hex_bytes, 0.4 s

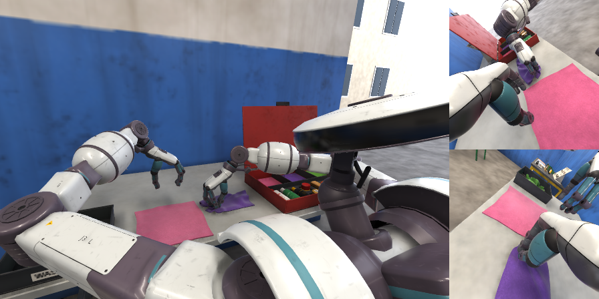R -30 507 855, 0 100 1, -94 0 -33, 0, tips 22 43 152, 31 55 152, 6 63 154. L -234 399 841, 0 100 0, -91 0 -42, 65, tips 21 -15 154, 30 -101 155, 6 -100 155. Base. Camera 1361, 1 28 96, 100 -2 0

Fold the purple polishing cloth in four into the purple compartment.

8008008008008008008177F669F8237F79A080A80B9497F7800800800800800800738800800800800800800800800800800800800
